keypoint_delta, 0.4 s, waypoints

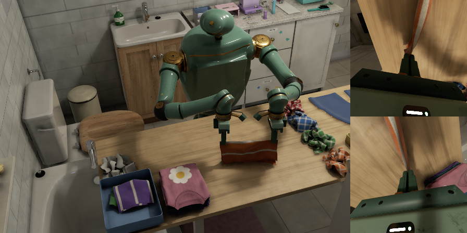R 142 1119 1223, -1 98 -20, -6 -20 -98, 3. L 364 1112 1209, -1 99 -15, 6 15 99, 3. Base. Camera 1243, -4 62 79, 100 7 0

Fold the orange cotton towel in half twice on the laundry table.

R501499504499501501498499493 L500500502500501503499500494 B500500500
